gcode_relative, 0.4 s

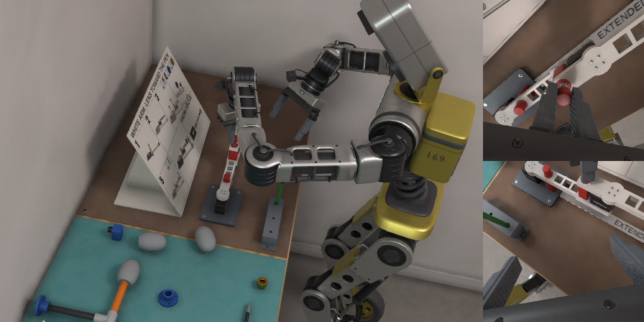R 347 38 1026, 29 48 -83, 84 -55 -3, 108. L 466 118 987, 0 0 -100, -64 -77 0, 16. Base. Camera 28 1473 2219, 21 -70 -68, -92 -38 10

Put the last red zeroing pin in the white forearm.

T2 G91 G1 X0.1 Y-0.1 Z-4.2 A0.0 B0.0 C0.0 S0.3
